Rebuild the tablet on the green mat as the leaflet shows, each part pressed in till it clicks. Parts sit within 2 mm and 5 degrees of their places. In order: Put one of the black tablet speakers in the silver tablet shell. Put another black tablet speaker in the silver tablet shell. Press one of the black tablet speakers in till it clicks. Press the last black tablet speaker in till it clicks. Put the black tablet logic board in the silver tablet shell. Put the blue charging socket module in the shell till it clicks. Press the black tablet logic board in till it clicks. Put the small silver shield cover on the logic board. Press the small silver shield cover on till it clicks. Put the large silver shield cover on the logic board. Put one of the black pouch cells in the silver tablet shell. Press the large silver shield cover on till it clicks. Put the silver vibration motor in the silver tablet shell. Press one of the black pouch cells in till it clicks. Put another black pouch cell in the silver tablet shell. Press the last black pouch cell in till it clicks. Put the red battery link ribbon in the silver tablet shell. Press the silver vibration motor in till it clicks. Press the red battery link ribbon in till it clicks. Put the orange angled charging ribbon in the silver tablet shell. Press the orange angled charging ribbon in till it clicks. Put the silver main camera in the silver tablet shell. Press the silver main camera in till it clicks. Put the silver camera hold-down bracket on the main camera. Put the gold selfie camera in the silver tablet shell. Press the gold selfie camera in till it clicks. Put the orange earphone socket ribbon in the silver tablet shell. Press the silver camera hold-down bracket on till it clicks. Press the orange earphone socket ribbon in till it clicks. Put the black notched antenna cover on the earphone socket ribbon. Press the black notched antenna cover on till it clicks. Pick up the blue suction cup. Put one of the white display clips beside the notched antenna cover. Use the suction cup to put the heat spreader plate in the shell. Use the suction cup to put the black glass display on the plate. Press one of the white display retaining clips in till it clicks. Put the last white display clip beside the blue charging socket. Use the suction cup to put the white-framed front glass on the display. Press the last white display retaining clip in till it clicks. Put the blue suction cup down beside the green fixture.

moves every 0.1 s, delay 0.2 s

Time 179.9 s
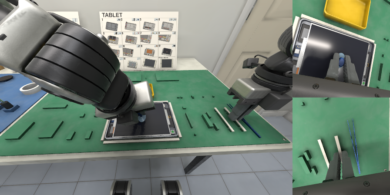C542 R568563295500600500600500504005e625521252 L494558297522587545596473506011e417479275 E500541

hold
hold
R500493500 L500493500
R498487501 L499487501
R491488501 L493489507500500501500
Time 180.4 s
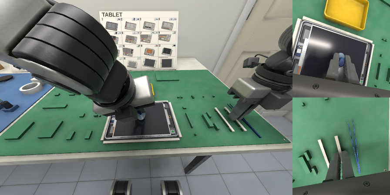C542 R568563295500600500600500504005e625521252 L494556297522587544596473506011e416479274 E500541

R482494501 L485496514500500502500
R469497501 L474499523499500503500
R458498501e481480532 L465500530499500503500
R450499502e473476538 L459501536500500504500
R447500502 L457501538500500505500
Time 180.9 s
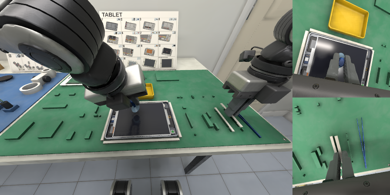C542 R558558295500600500600500504005e619514262 L486552304519588544597476505011e405484272 E500541

R446501502 L456501539500500505500e476517491
R447502501 L456501538500500505500
R448501501 L456501538500500506500
R451501502e458487527 L456502539500500506500
R463504502 L456502539500500505500
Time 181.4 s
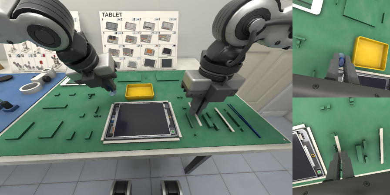C542 R533558296500600500600500504005e603506279 L466553322513589543598483505011e394492268 E500541

R476507501 L456502538500500505500
R488505501 L456503538500500505500e496508502
L457504539501500505500e499506504
R500500500 L458502538501500505500e502506507
L461502535500500505500e503506509
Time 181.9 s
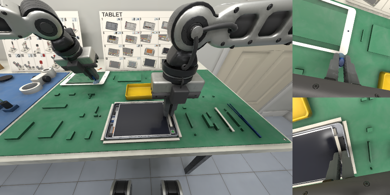C542 R516560297500600500600500504005e587502289 L439554345504591542600493505011e389500269 E500541

L470502527500500504500e504505509
L480503518e503503506
L490502509501500502500e502501503
hold
L501500500
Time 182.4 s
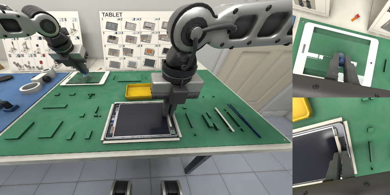C542 R516560296500600500600500504005e588502289 L423556359498591542600499505011e390502272 E500541

L501500500
L501501500
R501502500 L502505501500500499500
R501504500 L503509501e498508503
R500505500 L502509501e498510504
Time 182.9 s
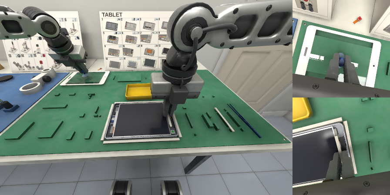C542 R516560297500600500600500504005e588502289 L423556359498590543600500505011e390503273 E500541

R500505500 L501508500e498508502
hold
R500501500
hold
hold
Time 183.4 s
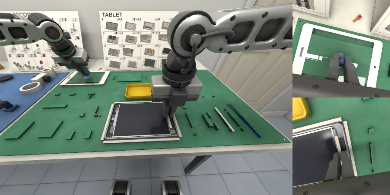C542 R516562297500600500600500504005e588503289 L424559360498590543600500505011e389506273 E500541

R500500500500500499507
hold
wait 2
R500499500
R500496500
R500496500
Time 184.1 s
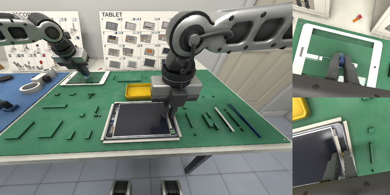C542 R516562296500600500600500504012e587503290 L424559360498590543600500505011e389506273 E500541

hold
hold
R500500501500500500487
hold
R500500500
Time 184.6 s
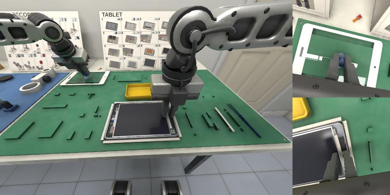C542 R516561296500600500600500504001e587502289 L424559360498590543600500505011e389506273 E500541

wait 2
R501501500
R502502501
R501504501
R500504500
R500503500
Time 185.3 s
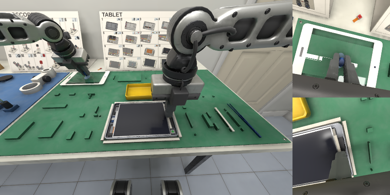C542 R516562297500600500600500504000e588503289 L424559360498590543600500505011e389506273 E500541

hold
R499502500
R498502500499501501500
hold
R499503500500501500500
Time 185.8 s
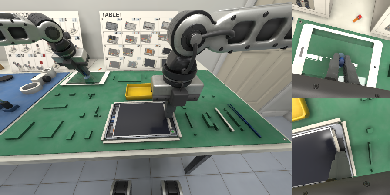C542 R516562297500600500600500504000e588503289 L424559360498590543600500505011e389506273 E500541

R499508500
R499512500
R499512500
hold
R499507500
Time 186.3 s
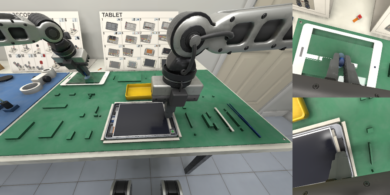C542 R516563297500600501600500502000e588503290 L424559360498590543600500505011e389506274 E500541

R499503500
R499502500
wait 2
R499495500
R501488500
R510488500e510494492
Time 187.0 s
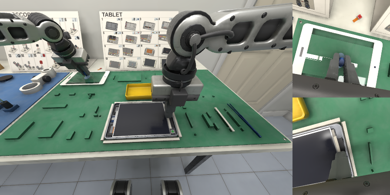C542 R516562297500600500600500502000e588503289 L424559360498590543600500505011e389506273 E500541

R520493500500500500513e519498488 L500504499499500500500
R533498499e531505482
R544500498500499500500e540512475
R552500498e545516467
R555500497500499500500e544518461
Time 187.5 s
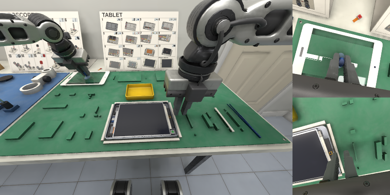C542 R527559296500600500600500503013e596503284 L424559360498590543600500505011e389506273 E500541

R555500497e540520459
R551501497499499499500e533520461
R539502498499499499500
R527502499
R514501500
